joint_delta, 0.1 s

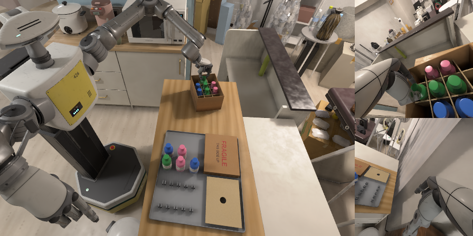R joints 83 107 -47 110 -84 86 -140, 475 -406 430, 0 0 -100, 98 -20 0, 71, tips 9 -10 133, 17 108 136, 6 47 81, -11 43 72. L joints 99 86 -117 95 -113 53 -95, 614 514 120, 0 0 -100, -73 -69 0, 10, tips 15 -32 134, 17 -68 136, 7 -49 67, -11 -47 61. Torso joints 735. Base. Camera 736 -447 900, -19 59 -78, 95 30 0

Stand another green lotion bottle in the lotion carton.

R500501500500501499500501t500500500i500505499m500500501r500500500 L491497500501490494512490t500493498i502507498m500501500r500500500 B500500500
